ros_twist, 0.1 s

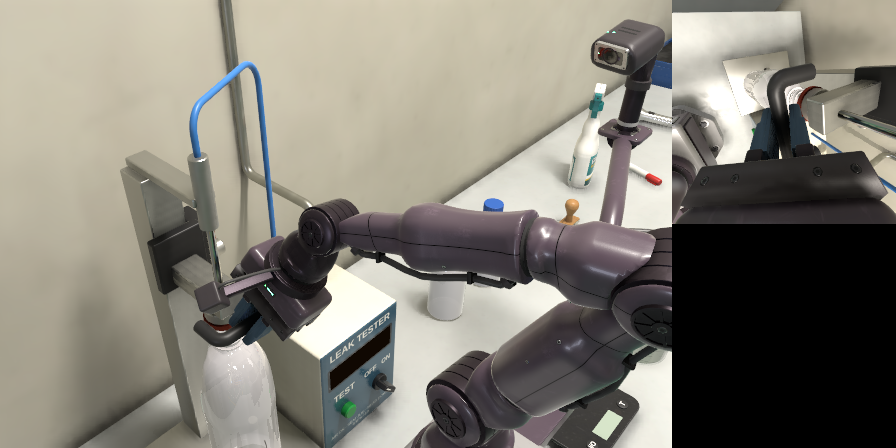R 228 122 365, 48 26 -84, 87 1 50, 16. Camera -217 420 864, 59 -58 -57, -71 -70 -2

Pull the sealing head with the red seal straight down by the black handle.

twist: {linear: {x: 0.000, y: 0.000, z: -0.050}, angular: {x: 0.00, y: 0.00, z: 0.00}}
gripper: {position: 0.000}
